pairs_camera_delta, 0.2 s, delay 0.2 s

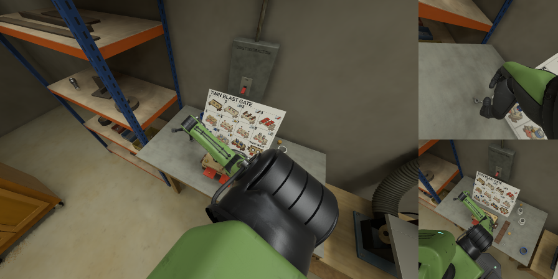R -106 -28 859, 0 62 79, -6 -78 62, 14, tips 17 27 106, 17 67 107, 6 43 75, -10 40 66. Base. Head -49 52. Camera 718, 0 -62 -78

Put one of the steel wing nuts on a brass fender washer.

position x=+0 y=+21 z=+26 rotation rx=-0.1 ry=+0.0 rz=+0.0 grip=-1 thumb thumb_x=+0 thumb_y=-1 thumb_z=+0 index index_x=-1 index_y=-1 index_z=+0 middle middle_x=+0 middle_y=+0 middle_z=+0 ring ring_x=+0 ring_y=+0 ring_z=+0
